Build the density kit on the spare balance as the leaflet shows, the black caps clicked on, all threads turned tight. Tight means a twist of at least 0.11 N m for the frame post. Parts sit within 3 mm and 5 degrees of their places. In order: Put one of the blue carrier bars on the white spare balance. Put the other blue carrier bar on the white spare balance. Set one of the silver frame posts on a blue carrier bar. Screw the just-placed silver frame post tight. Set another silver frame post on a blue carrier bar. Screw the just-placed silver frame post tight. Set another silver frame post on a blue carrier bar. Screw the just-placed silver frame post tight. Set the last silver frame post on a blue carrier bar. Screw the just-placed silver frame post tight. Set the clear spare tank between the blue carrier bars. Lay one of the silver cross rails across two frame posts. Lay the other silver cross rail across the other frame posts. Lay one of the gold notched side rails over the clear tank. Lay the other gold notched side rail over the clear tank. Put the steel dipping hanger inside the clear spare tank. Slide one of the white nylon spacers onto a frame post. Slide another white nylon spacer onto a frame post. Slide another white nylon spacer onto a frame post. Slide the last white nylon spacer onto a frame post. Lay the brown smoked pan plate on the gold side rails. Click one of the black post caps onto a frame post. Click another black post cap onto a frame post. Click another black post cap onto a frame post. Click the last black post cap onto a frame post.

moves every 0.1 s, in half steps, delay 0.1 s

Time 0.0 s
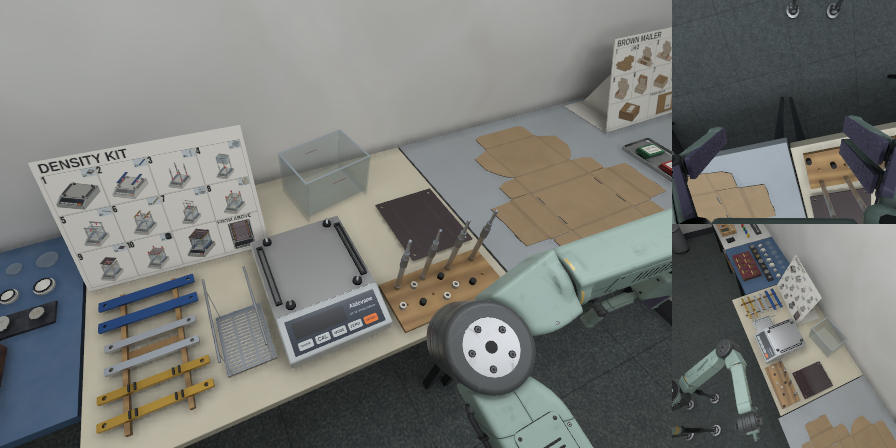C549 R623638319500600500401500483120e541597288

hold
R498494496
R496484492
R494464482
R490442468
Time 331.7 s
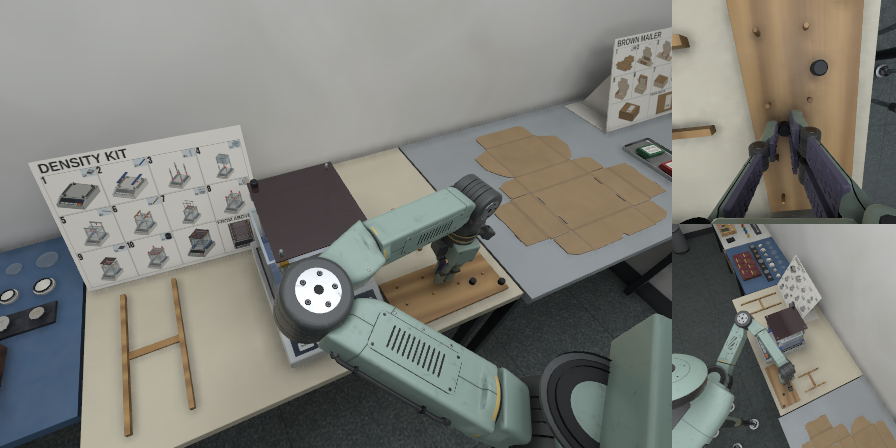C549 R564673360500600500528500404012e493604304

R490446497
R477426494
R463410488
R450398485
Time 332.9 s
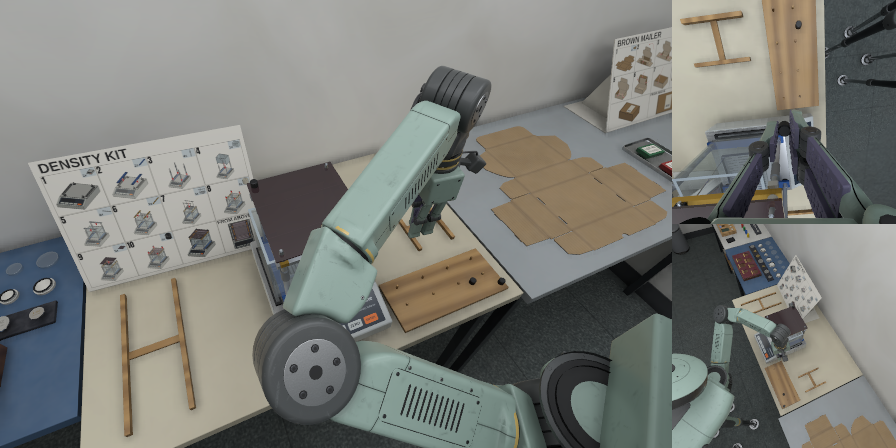C549 R535616351501600501528501404012e493589277

R394458468497500503500e497504453
R387476467e504494441
R387490467499500502500e508490437
R386498466e507494441
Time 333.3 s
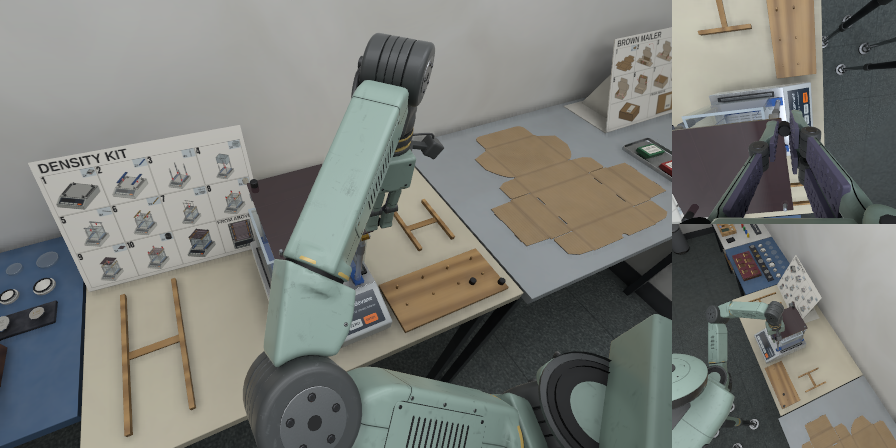C549 R512607344501600500528500404012e493589265

R386500466e507496451
R386502466e507496459
R397502468e507496472
R415504474e505498481
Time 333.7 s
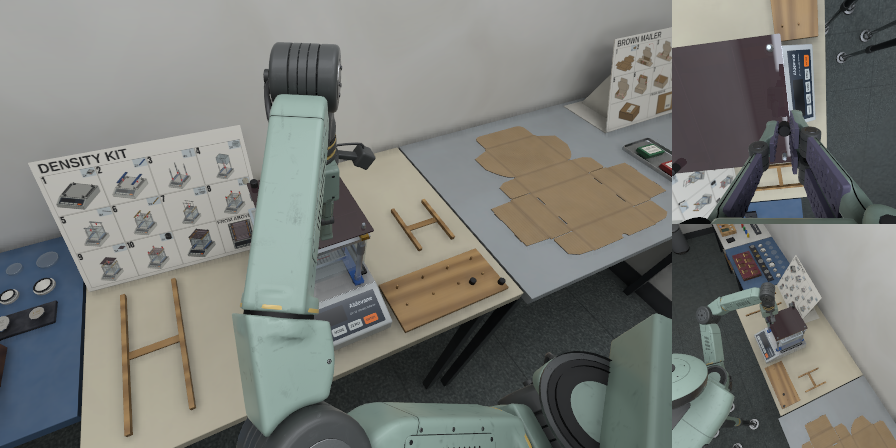C549 R488607337501600500528500404012e494588257

R441506483
R471510492
R487508497
hold
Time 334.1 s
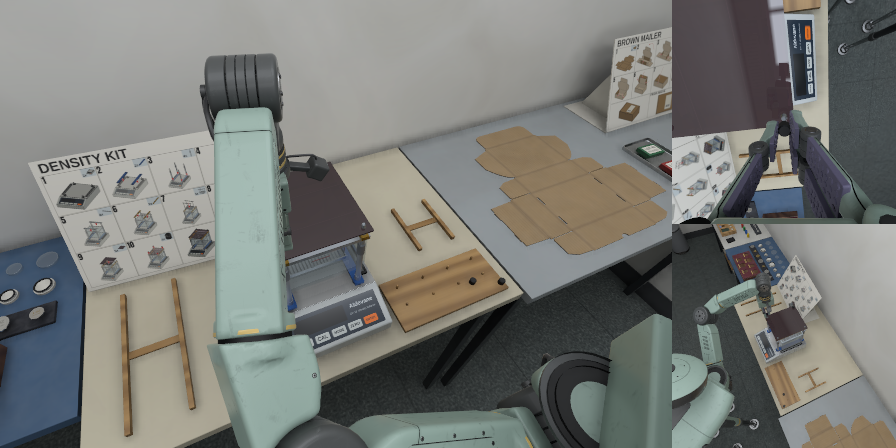C549 R477609333500600500528500404012e494589255

hold
hold
R504504501
R507506504
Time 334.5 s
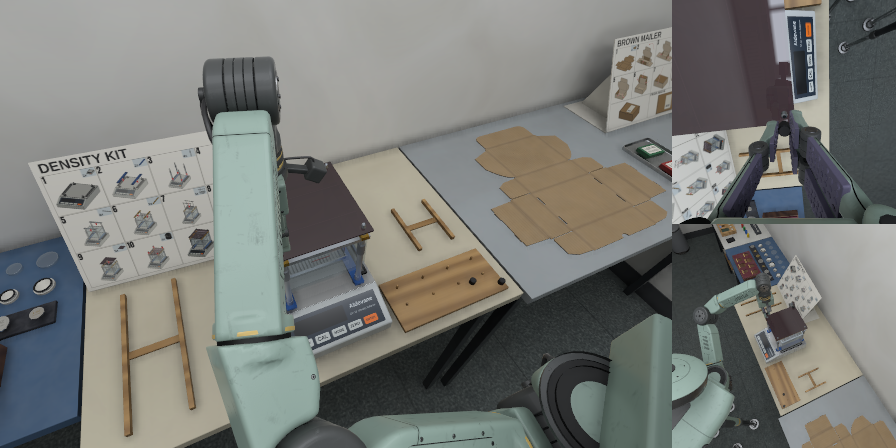C549 R477609334500600500528500404012e494589255

R510506503
R509506502
R504506501
R502506501
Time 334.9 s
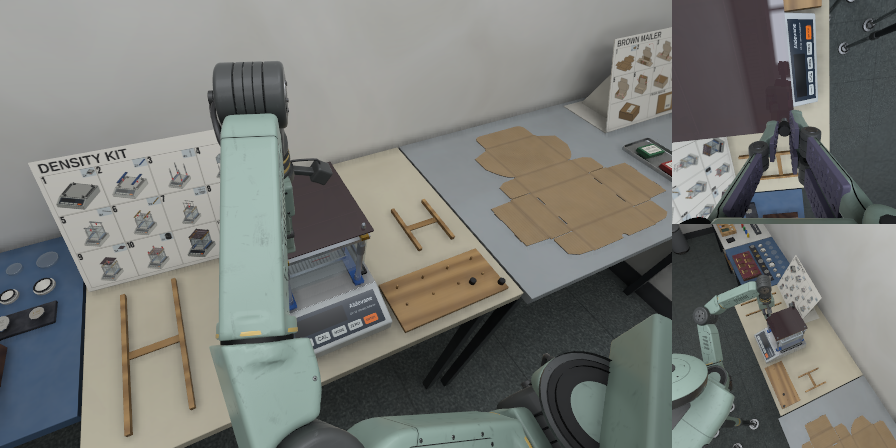C549 R479610334500600500528500404012e494590255

R500506500
R500508500
R500508500
R500506500
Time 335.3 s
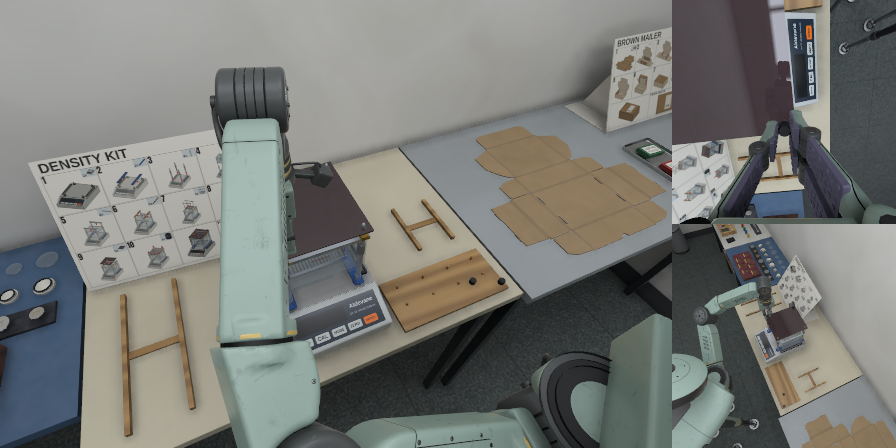C549 R479612334500600500528500404012e494590255

hold
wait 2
R500502500
R500504500
R500506500
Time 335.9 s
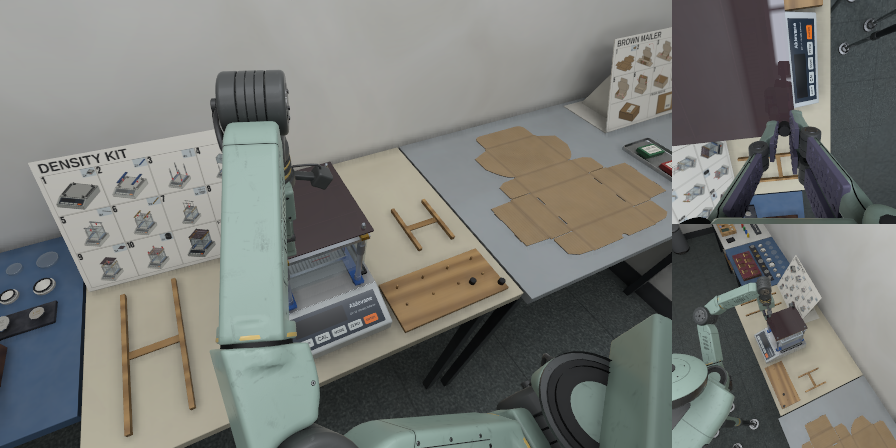C549 R479613334500600500528500404012e494591254

R500506500
R500506500
R500508500
R500512500
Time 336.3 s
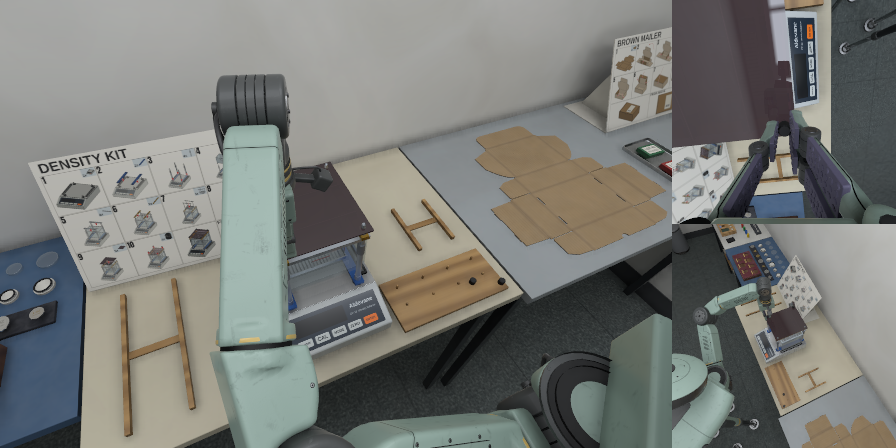C549 R479613334500600500528500404012e494591254

R500516500
R500520500
R499524502
R499524502
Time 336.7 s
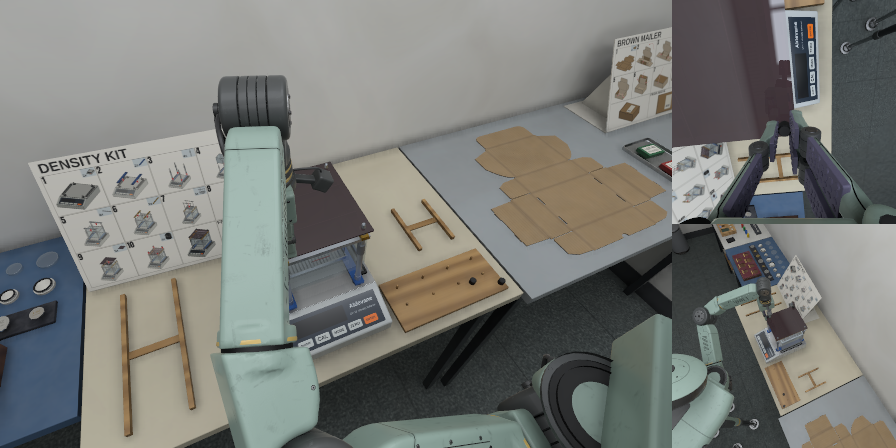C549 R479614334499600500528501404012e494591254

R500526500
hold
R499526502
hold
hold
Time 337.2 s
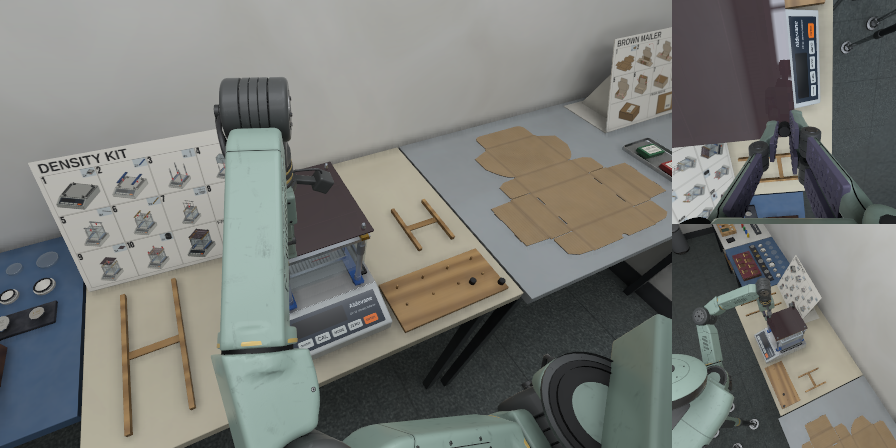C549 R479614334499600501528501404012e493592254

R500510500
R500498500
R500496500
R500494500
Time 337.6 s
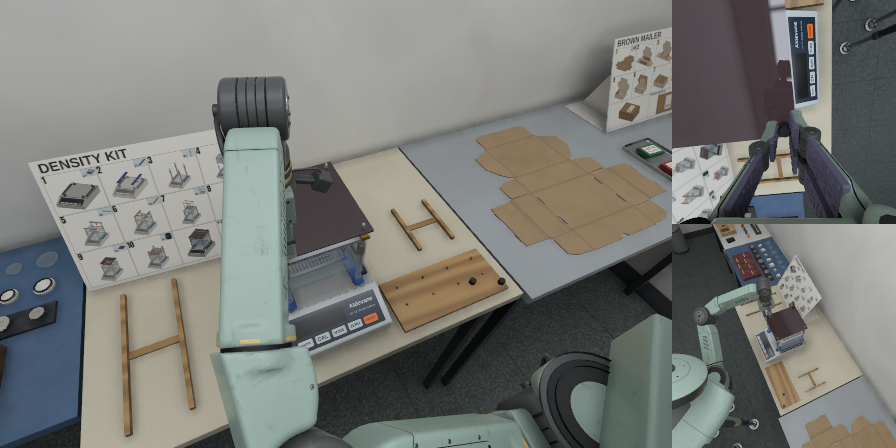C549 R479614334500600500528500404012e494591254

hold
hold
R500500500
hold
hold
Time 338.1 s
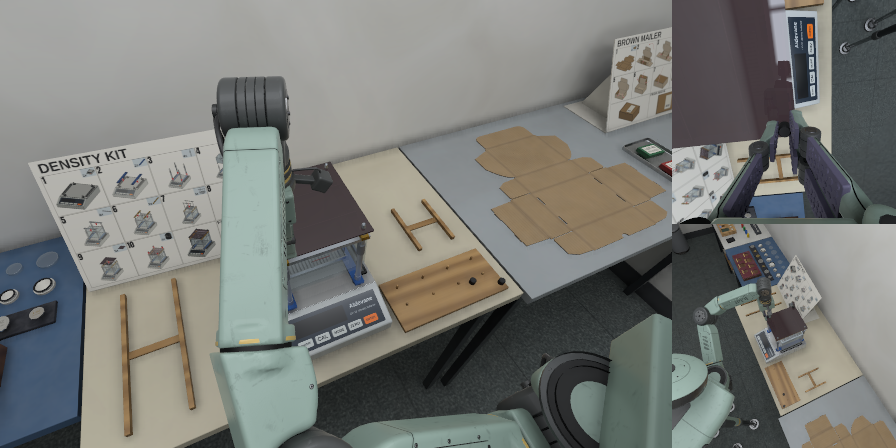C549 R479614334500600500528500404012e493591254

hold
R500500500500500500514
hold
hold
hold
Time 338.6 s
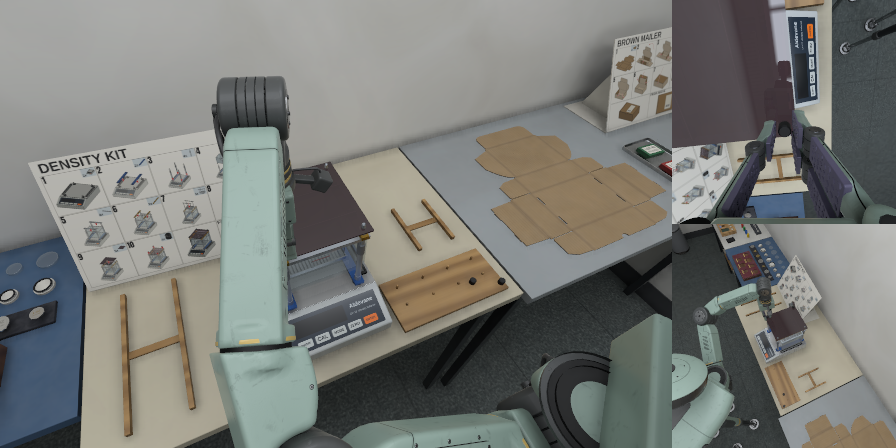C549 R479614334500600500528500404025e493591254

hold
hold
R500494500
R500482500
R509472502
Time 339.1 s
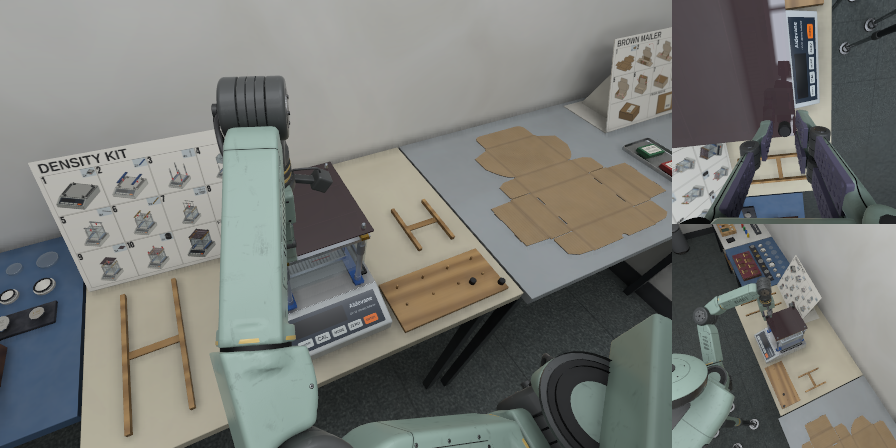C549 R479613334500600500528500404026e494591254

R526474506
R548480511
R578490518
R600496523
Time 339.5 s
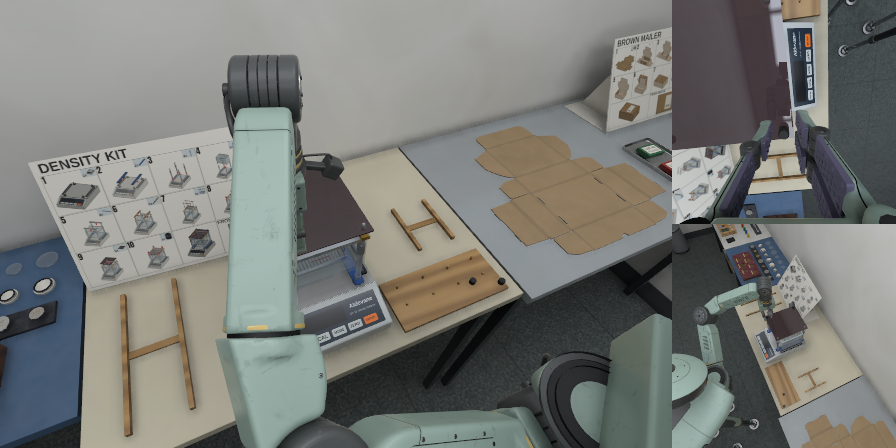C549 R484608335500600500528500404026e495588256

R609500525
R616500525
R618500527
R616502525
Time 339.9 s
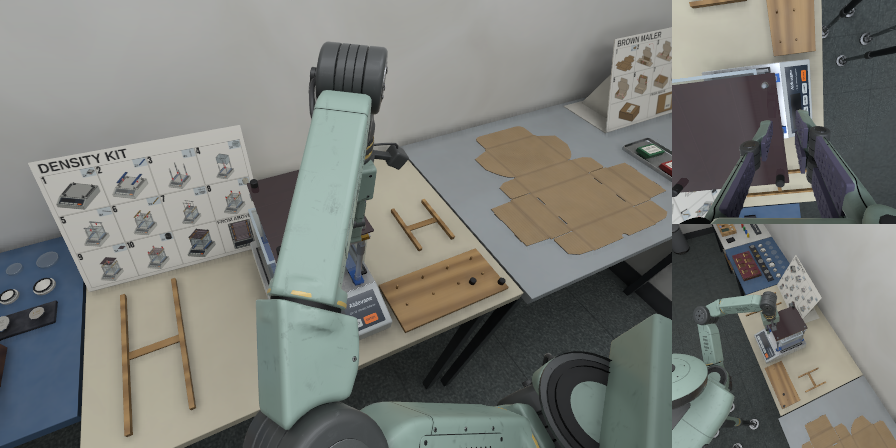C549 R508608341499600500528500404026e497583259

R616506525e503488549
R615512527e492506566
R611526526e490514575
R605540524e488524581
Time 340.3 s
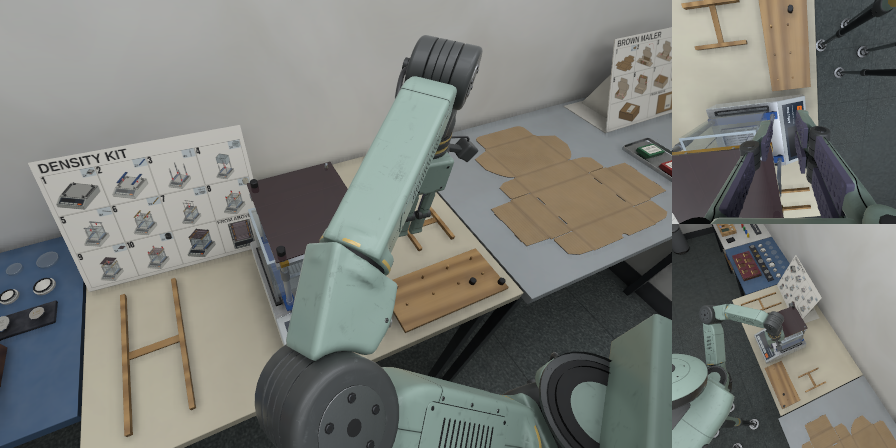C549 R536610347499600500528500404026e498580274

R599556522e493524577
R589572521e492534579
R580584519e493538575
R574594517e499530567
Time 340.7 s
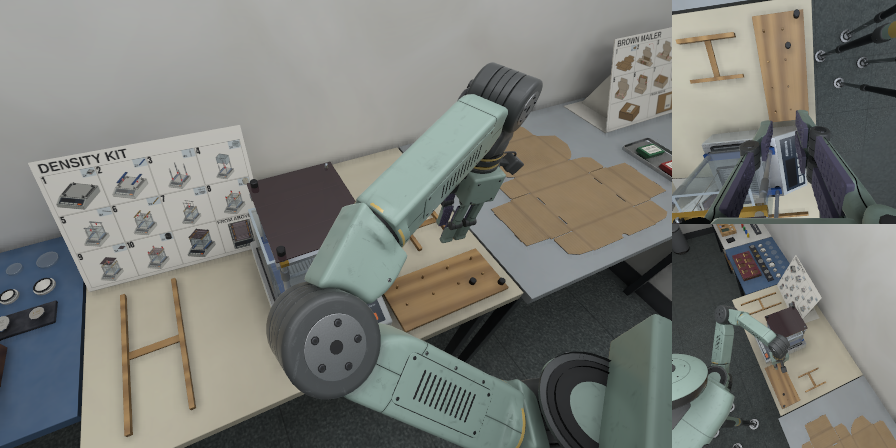C549 R557623351499600500528500404026e497587291

R570596516e500544575
R568594515e505546576
R568596515e515532570
R561590514e514550574
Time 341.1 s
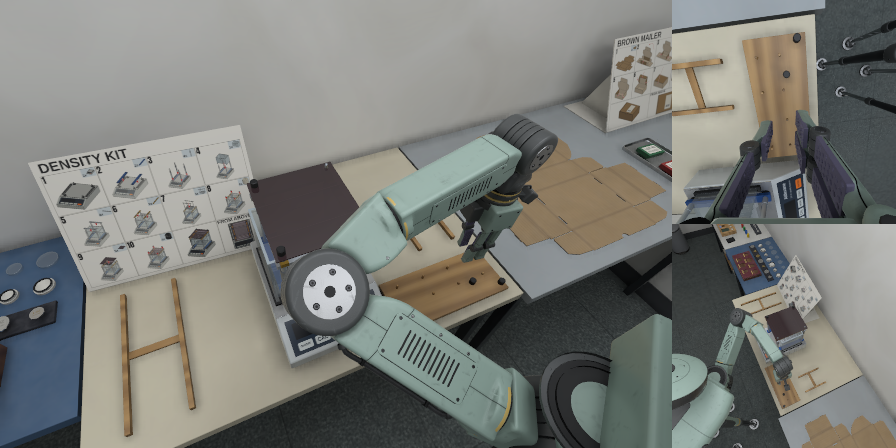C549 R572644355499600500528500404026e499594307

R550584512e512556567
R538574510e512540549
R519550505
R507528501
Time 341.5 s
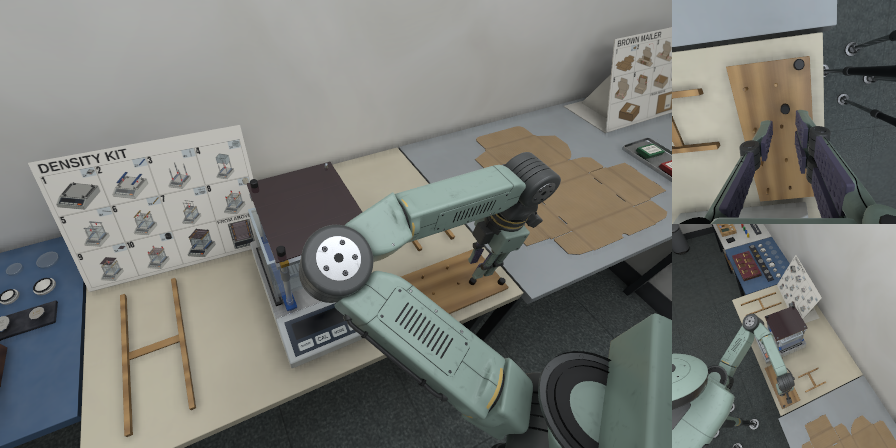C549 R582661357500600500528500404026e501603318

R502512501
R500502500
R500500500
hold
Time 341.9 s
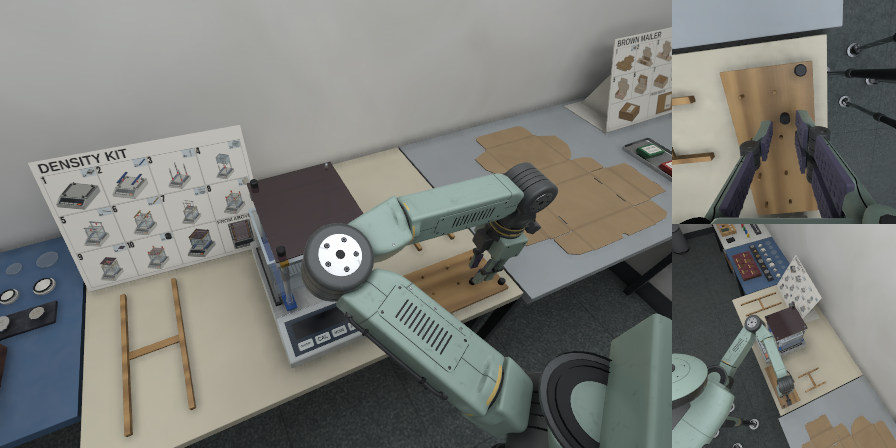C549 R583664357500600500528500404026e501604319

hold
Re505474491
Re510448482
Re512448482
hold
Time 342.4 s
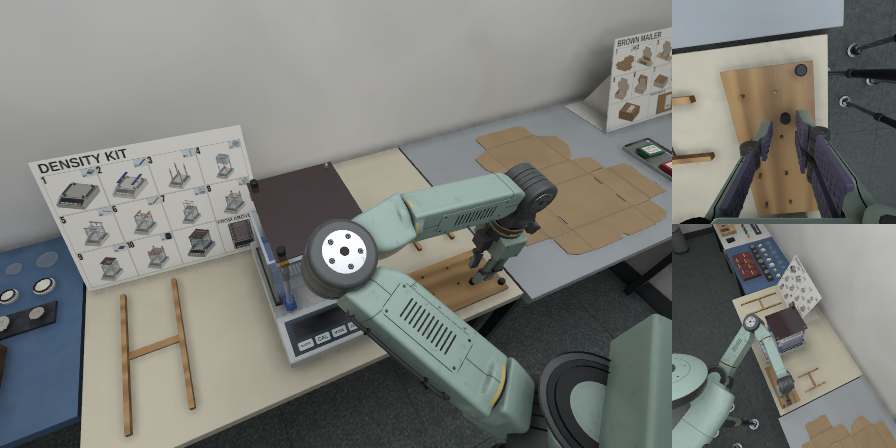C549 R583664357500600500528500404026e503596316

hold
hold
R498508499
R498520499e492528509
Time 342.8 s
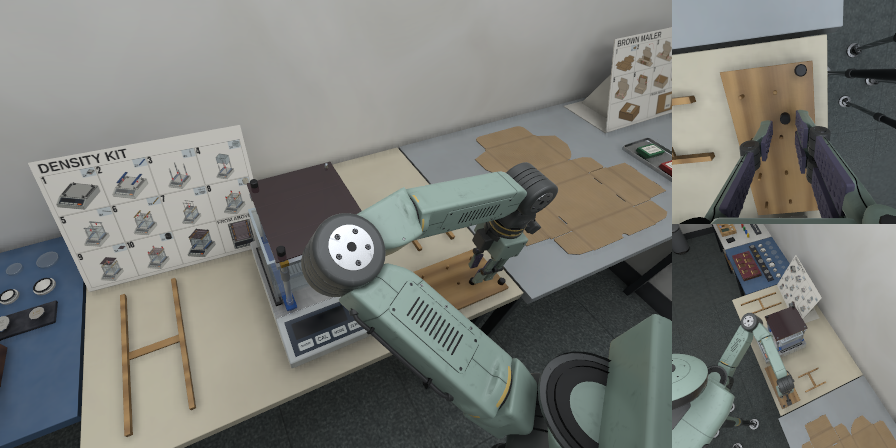C549 R583664357500600500528500404026e503595316

R498532499e490544515
R500536500e491540514
R501532498e498520509
R500522500e499510504
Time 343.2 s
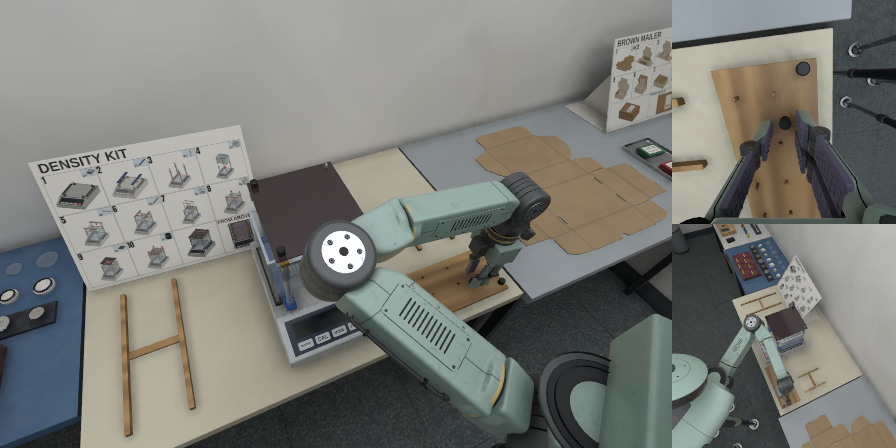C549 R583671357500600500528500404026e501603318

R500510500
hold
hold
R500500500500500500474
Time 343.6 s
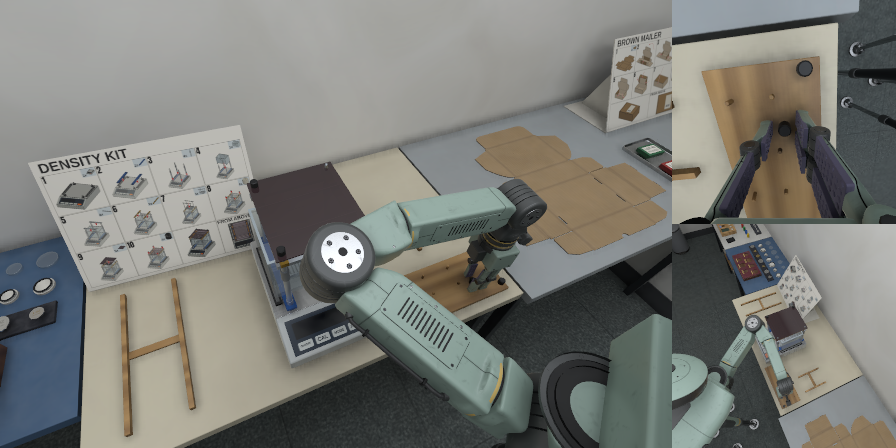C549 R583673357500600500528500404026e501603319

hold
hold
hold
hold
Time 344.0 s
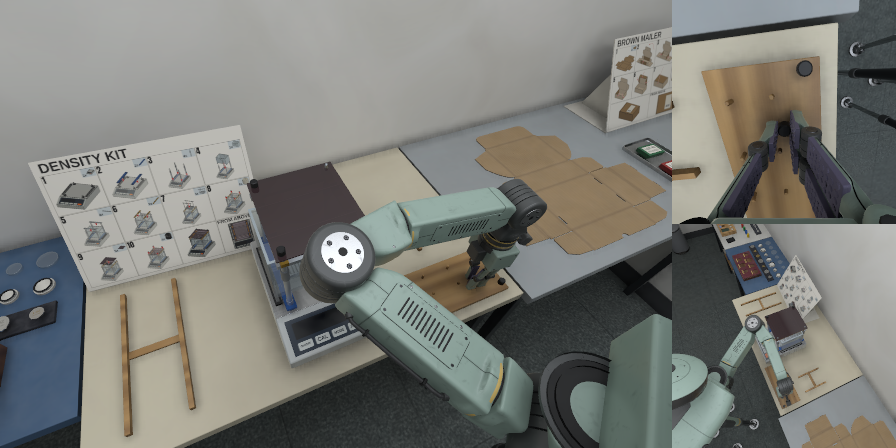C549 R583673357500600500528500404013e501603319

hold
hold
hold
hold
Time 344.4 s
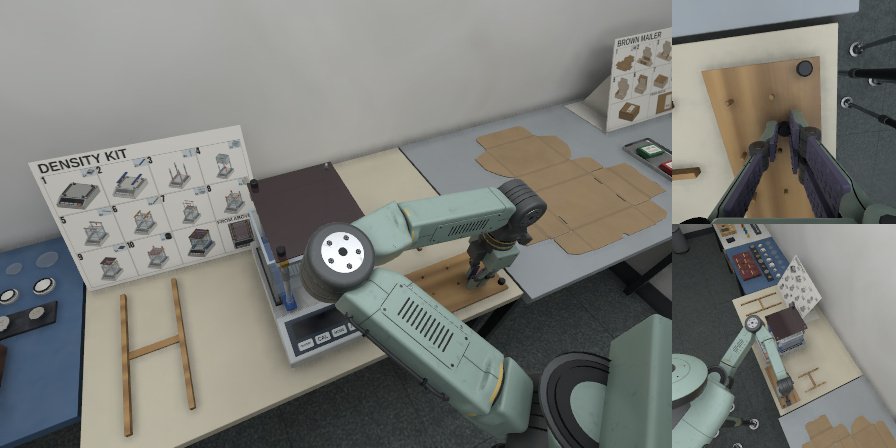C549 R583673357500600500528500404012e501603319

hold
R500486500
R497470500
R482450506
R463434514
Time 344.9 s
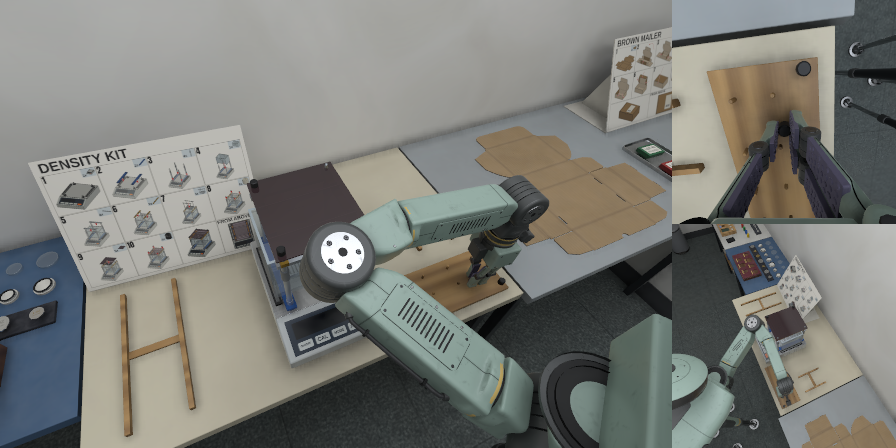C549 R582669357500600500528500404012e501601316

R440426523
R419424529
R412426531
R411424533
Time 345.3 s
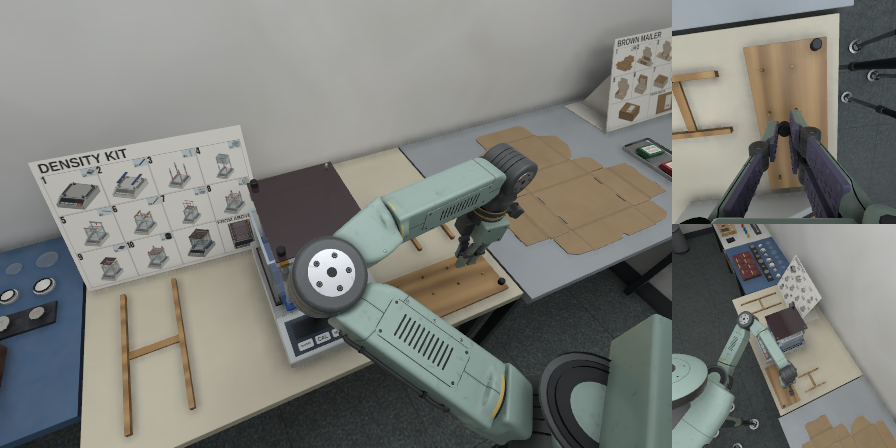C549 R567652362501600500528500404012e496598305

R411424533
R409422532
R411422533
R412424534
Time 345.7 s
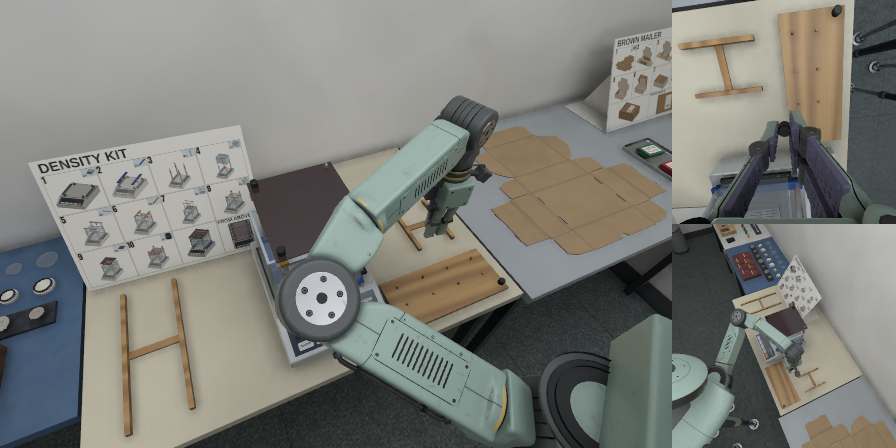C549 R548635369501600500528500404012e495595299

R410422535
R408426533
R404430535
R403440537
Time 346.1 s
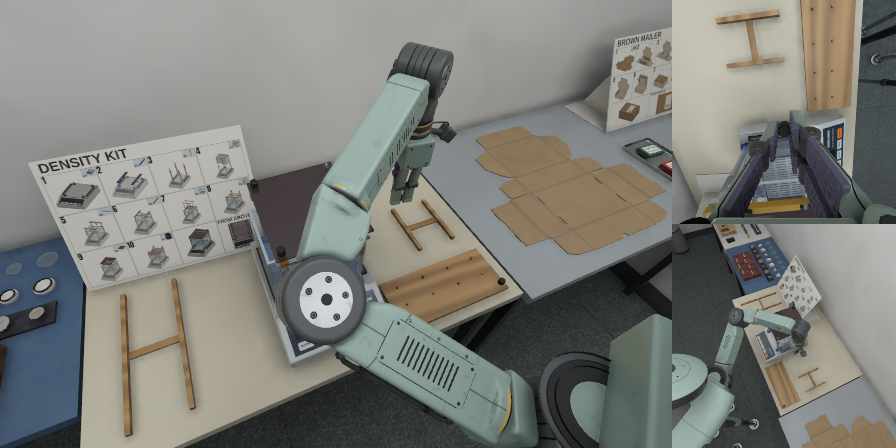C549 R531620376501600500528499404012e496592299

R397452540
R392464541
R401478538e521486528
R414492533e520488526
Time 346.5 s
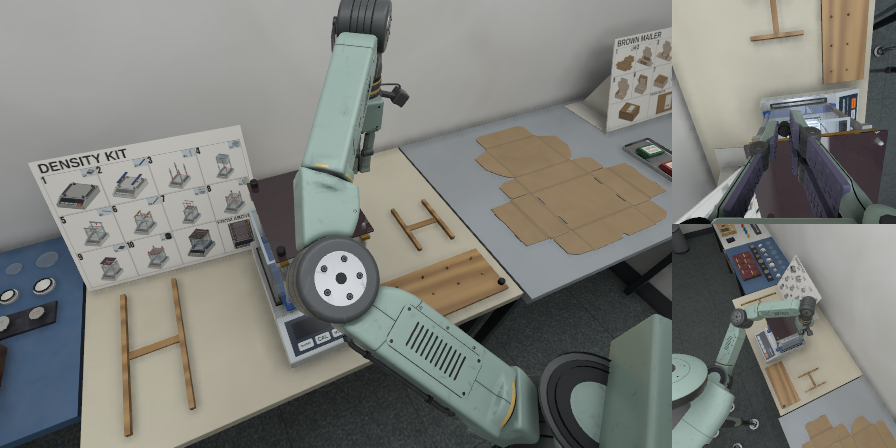C549 R506608385501600499528499404012e501588306

R440504523e512496517
R466510513
R486508507
hold
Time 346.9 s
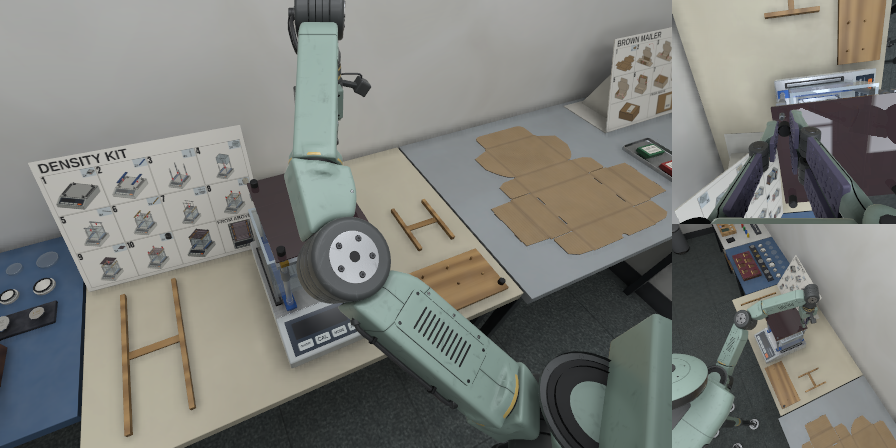C549 R495608389501600500528500404012e503588308

hold
hold
R504504501
R509506502
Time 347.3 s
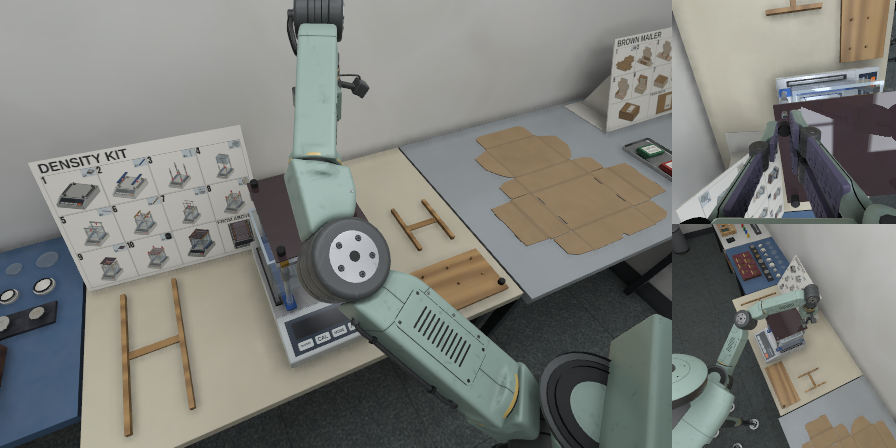C549 R494609389500600500528500404012e503588308

R510506503
R507506504
R506506502
R502506501
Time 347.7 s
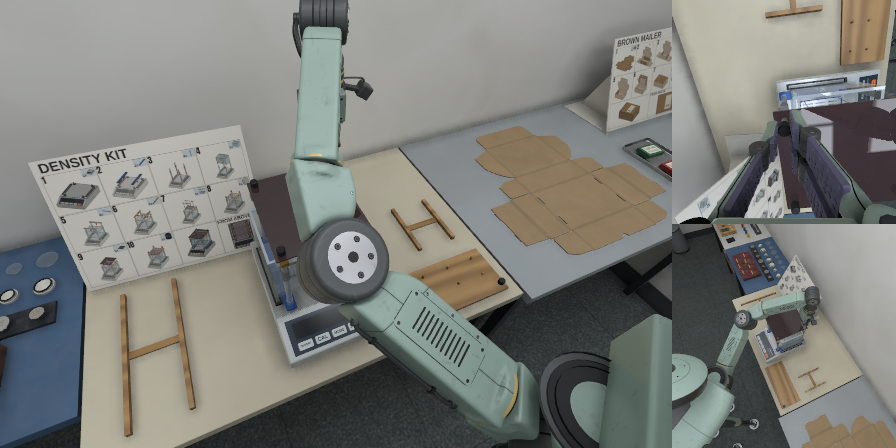C549 R496610390500600500528500404012e502588308

R500506500
R500508500
R500508500
R500506500
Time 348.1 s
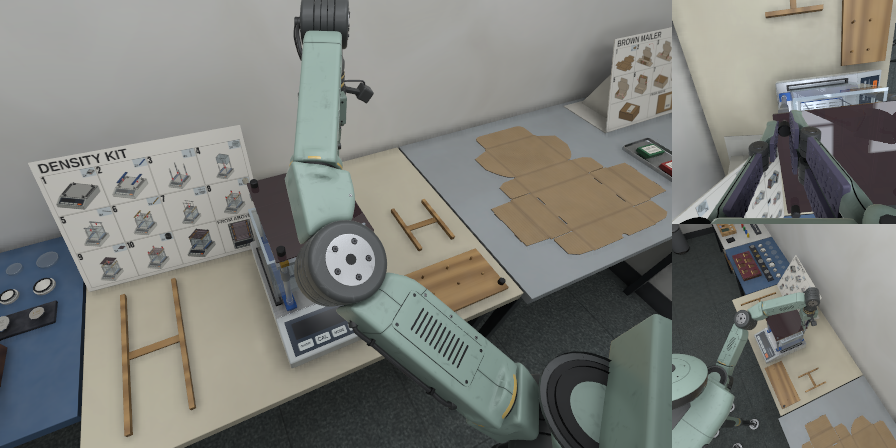C549 R496612390500600500528500404012e502589308

R500504500
hold
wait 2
R500502500
hold
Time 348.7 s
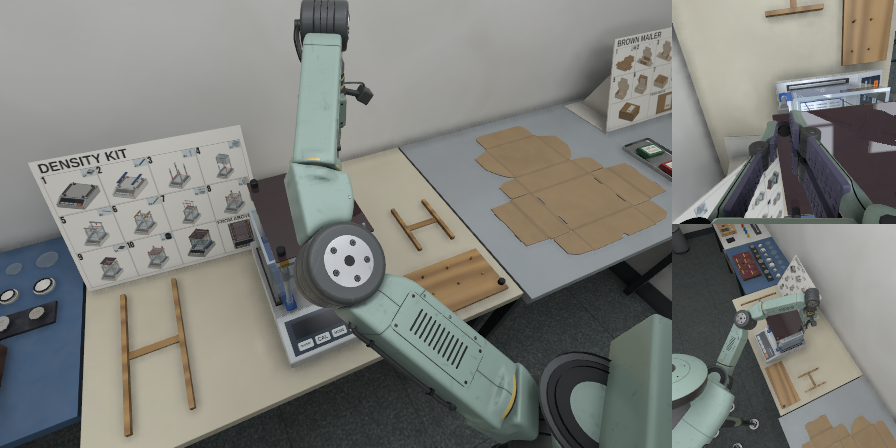C549 R496613390500600500528500404012e501589308

R500504500
R500506500
R500510500
R500510500
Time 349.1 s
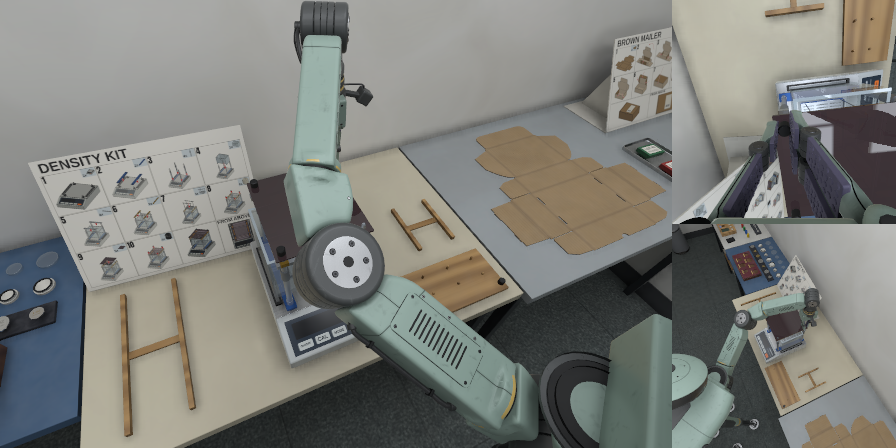C549 R496613390500600500528500404012e501590308

R500514500
R500518500
R500522500
R500522500
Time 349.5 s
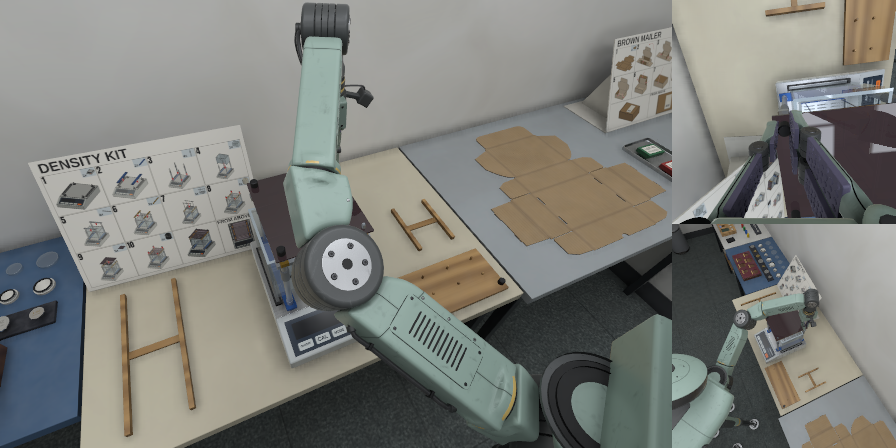C549 R496614389499600501528501404012e501590307

R499526502
R499528502
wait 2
R500512500
R500498500
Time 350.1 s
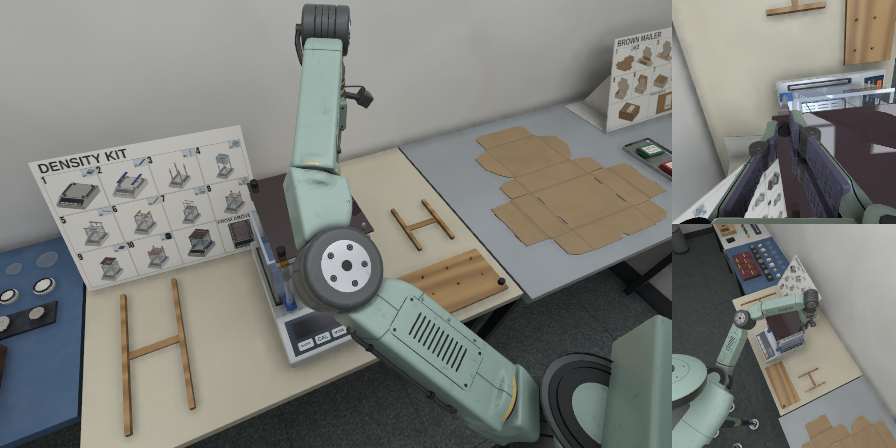C549 R496614389499600501528501404012e501590307

R500496500
hold
hold
R500500500
hold
